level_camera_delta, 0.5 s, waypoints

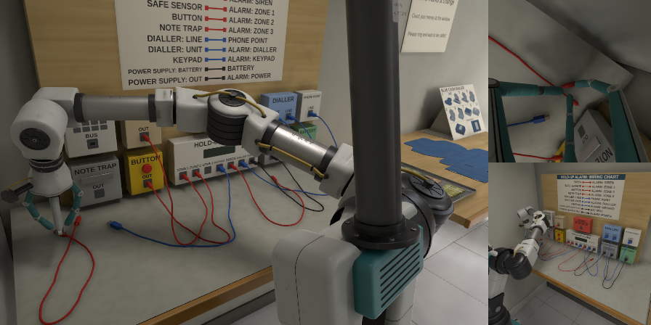R -415 465 668, -18 94 29, -49 -34 80, 26, tips 0 -19 167, 17 10 199, -17 10 200. Base. Camera 495, 2 39 92, 100 -5 0

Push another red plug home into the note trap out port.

R519456545500532499501t500500500i500500500m500500500 B500500500
